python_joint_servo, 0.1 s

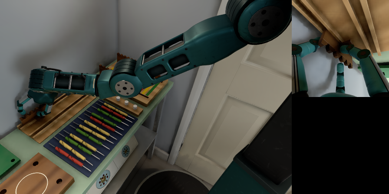R joints -48 45 41 -41 -67 -74, 542 420 43, 23 34 -91, -77 63 4, 54, tips 0 -48 152, 7 4 152, -42 24 152. Torso joints 673. Base. Camera -108 453 653, 54 -50 -67, -60 -79 10
arm.servo_j([-0.829, 0.780, 0.722, -0.709, -1.162, -1.284])
arm.gripper.move(0.054)
arm.move_thumb(0.000, -0.048, 0.152)
arm.move_index(0.007, 0.004, 0.152)
arm.move_middle(-0.042, 0.024, 0.152)
torso.move(0.673)
base.move(0.000, 0.000, 0.000)

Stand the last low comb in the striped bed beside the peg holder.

arm.servo_j([-0.829, 0.783, 0.707, -0.713, -1.152, -1.277])
arm.move_thumb(0.000, -0.049, 0.152)
arm.move_index(0.006, 0.004, 0.152)
arm.move_middle(-0.042, 0.024, 0.153)
